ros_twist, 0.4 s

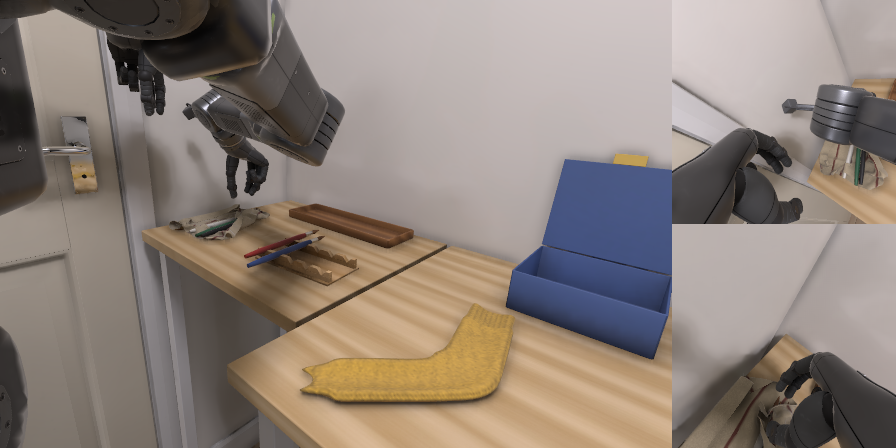R 672 -265 71, 12 12 -98, 71 -71 0, 35, tips 15 22 125, 24 72 125, 7 72 125, -9 40 65, -22 39 59. L 518 -118 262, 0 1 -100, -100 -5 0, 38, tips 15 -20 125, 23 -74 126, 6 -73 126, -10 -40 66, -21 -39 60. Base. Camera -242 -285 273, 93 -22 -30, -22 -97 3

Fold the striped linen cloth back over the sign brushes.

right_twist: {linear: {x: 0.007, y: 0.003, z: -0.029}, angular: {x: -0.02, y: 0.01, z: 0.00}}
right_gripper: {position: 0.035}
right_thumb: {thumb_x: 0.000, thumb_y: 0.000, thumb_z: 0.000}
right_index: {index_x: 0.000, index_y: 0.000, index_z: 0.000}
right_middle: {middle_x: 0.000, middle_y: 0.000, middle_z: 0.000}
right_ring: {ring_x: 0.000, ring_y: 0.000, ring_z: 0.000}
right_little: {little_x: 0.000, little_y: 0.000, little_z: 0.000}
left_twist: {linear: {x: 0.000, y: 0.000, z: 0.000}, angular: {x: 0.00, y: 0.00, z: 0.00}}
left_gripper: {position: 0.038}
left_thumb: {thumb_x: 0.000, thumb_y: 0.000, thumb_z: 0.000}
left_index: {index_x: 0.000, index_y: 0.000, index_z: 0.000}
left_middle: {middle_x: 0.000, middle_y: 0.000, middle_z: 0.000}
left_ring: {ring_x: 0.000, ring_y: 0.000, ring_z: 0.000}
left_little: {little_x: 0.000, little_y: 0.000, little_z: 0.000}
cmd_vel: {linear: {x: 0.000, y: 0.000}, angular: {z: 0.000}}
